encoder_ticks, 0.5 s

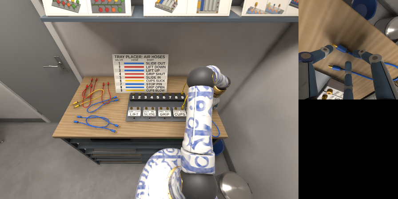R joints 2 54 -42 88 45 53 118, 528 -258 31, 4 0 -100, -100 -5 -4, 44, tips 0 -49 146, 18 10 147, -18 11 147. Torso joints 593. Base. Head 0 50. Camera 17 151 733, 64 0 -77, 0 -100 0
2071,2667,1566,3049,2556,2655,3389,44,0,-49,146,18,10,147,-18,11,147,593,0,0,2048,2048,2617

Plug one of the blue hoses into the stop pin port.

2022,2619,1540,3065,2527,2685,3430,38,0,-34,147,20,11,147,-20,12,147,593,0,0,2048,2048,2617
